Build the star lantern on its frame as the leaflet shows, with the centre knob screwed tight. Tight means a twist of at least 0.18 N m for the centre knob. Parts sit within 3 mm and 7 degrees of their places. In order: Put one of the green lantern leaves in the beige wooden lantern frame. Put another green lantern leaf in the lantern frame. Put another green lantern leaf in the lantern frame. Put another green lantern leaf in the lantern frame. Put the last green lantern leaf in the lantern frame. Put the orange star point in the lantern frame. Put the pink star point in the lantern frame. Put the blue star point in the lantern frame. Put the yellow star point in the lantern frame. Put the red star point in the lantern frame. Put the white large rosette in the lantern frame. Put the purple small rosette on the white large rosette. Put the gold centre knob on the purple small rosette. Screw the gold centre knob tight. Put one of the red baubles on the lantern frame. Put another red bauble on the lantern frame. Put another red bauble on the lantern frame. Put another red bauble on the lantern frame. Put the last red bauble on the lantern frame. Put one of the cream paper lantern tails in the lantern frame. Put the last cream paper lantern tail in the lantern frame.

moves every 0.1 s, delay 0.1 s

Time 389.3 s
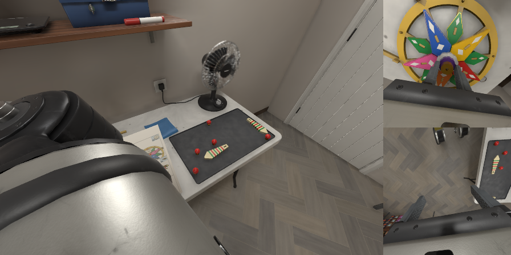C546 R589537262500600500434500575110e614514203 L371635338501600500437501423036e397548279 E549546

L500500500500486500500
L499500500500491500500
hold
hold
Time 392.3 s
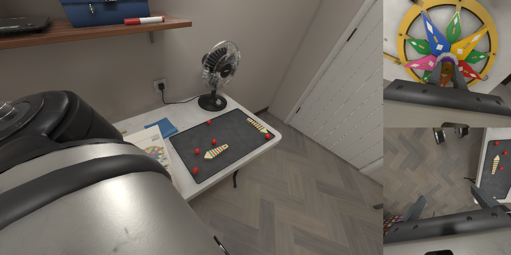C546 R589537262500600500434500575110e614514203 L371635339501600500425500433027e397548280 E549546

L500501500500507500500
L500501500500505500500
L500501500500504500500
L500501500500503500500
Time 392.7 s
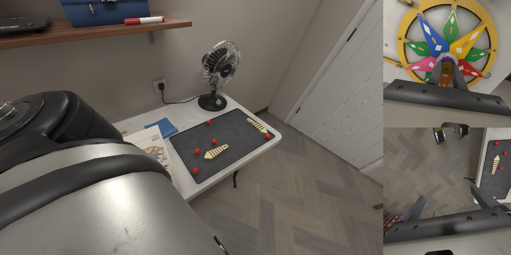C546 R589537262500600500434500575110e614514203 L371635339501600500421500438026e397548279 E549546

L500501500500503500500
L500501500500504500500
hold
L500502500500503500500
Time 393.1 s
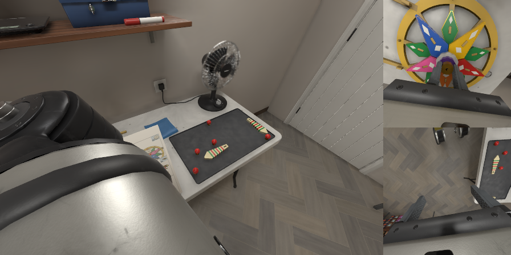C546 R589537262500600500434500575110e614514203 L371635339501600500420500440026e397548280 E549546

L500501500500504500500
hold
L500500500500499500500
hold
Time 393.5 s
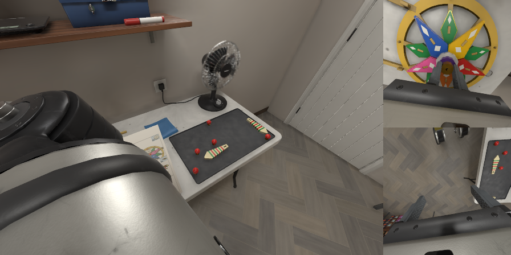C546 R589537262500600500434500575110e614514203 L371635338501600500418500442026e397548279 E549546

hold
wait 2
L500500500500499500515
L500500500500499500514
hold
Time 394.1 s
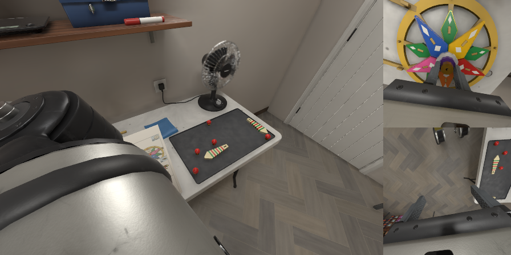C546 R589537262500600500434500575110e614514203 L371635338501600500419500441041e397548279 E549546

hold
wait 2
L500498500
L500493500
L500486500
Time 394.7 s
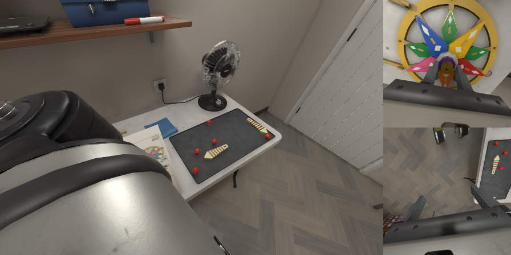C546 R589537262500600500434500575110e614514203 L371632338501600500419500441040e397547279 E549546

L499480500
L499480500
L499484500
L499490500
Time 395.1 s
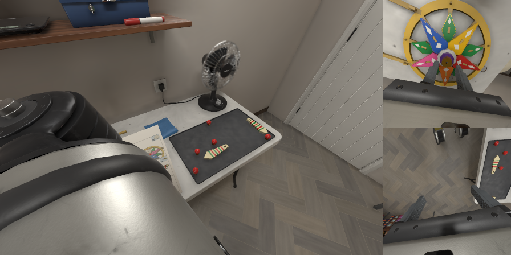C546 R589537262500600500434500575110e614514203 L371625338500600500419500441040e396542277 E549546

hold
hold
hold
L508500507500501500500
L517500514500503500500
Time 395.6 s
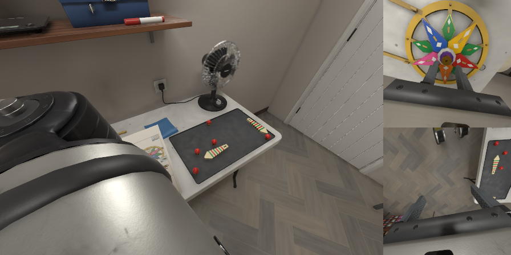C546 R589537262500600500434500575110e614514203 L371624339501600500419500441040e396542278 E549546

L525500521500504500500
L530500525500504500500
L533500527500505500500
L533500526500506500500
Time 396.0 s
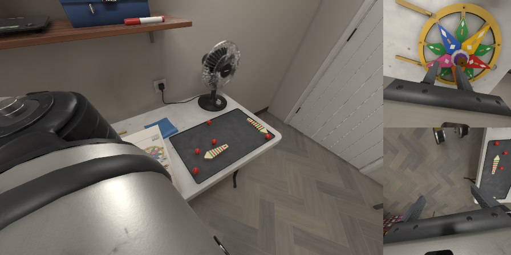C546 R589537262500600500434500575110e614514203 L384624350500600500415500447040e397541285 E549546

L534499526500506500500
L535498525500505500500
L537500523500505500500
L539502521500506500500
